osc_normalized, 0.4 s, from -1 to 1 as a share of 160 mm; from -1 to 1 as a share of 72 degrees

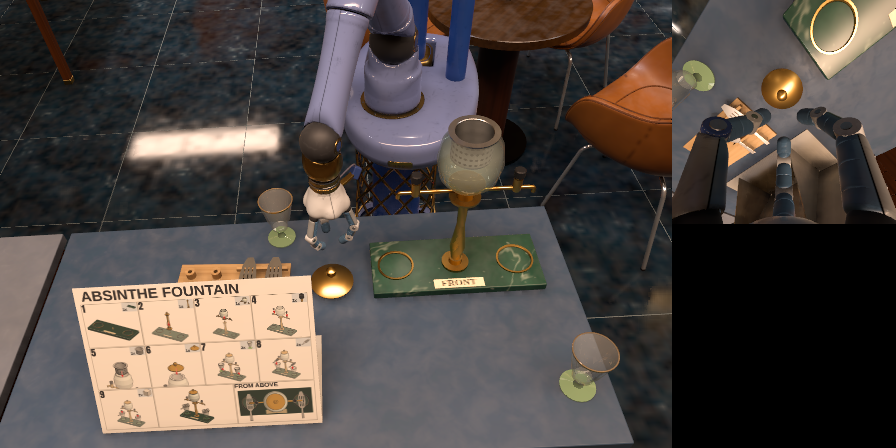R 496 -82 164, 0 1 -100, 87 49 0, 35, tips 0 -26 147, 22 13 147, -22 13 146. Base. Camera 1267 114 1065, -66 -15 -74, -17 98 -5

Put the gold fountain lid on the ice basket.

[-0.003, -0.023, -0.339, 0.000, 0.000, 0.000, 0.50, 0.000, 0.000, 0.000, 0.000, 0.000, 0.000, 0.000, 0.000, 0.000, 0.000, 0.000, 0.000]
